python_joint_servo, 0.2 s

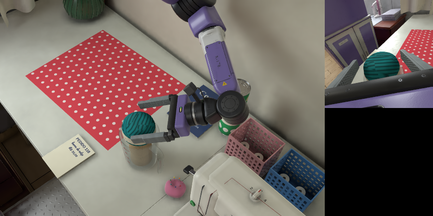R joints 19 53 109 89 -117 -100 -69, 283 -244 199, -62 69 -36, 74 67 0, 110. Torso joints 608. Camera -41 -705 954, 42 47 -78, 75 -66 0
arm.servo_j([0.337, 0.933, 1.901, 1.558, -2.035, -1.748, -1.201])
arm.gripper.move(0.110)
torso.move(0.608)

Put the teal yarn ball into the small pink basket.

arm.servo_j([0.340, 0.927, 1.904, 1.546, -2.027, -1.747, -1.191])
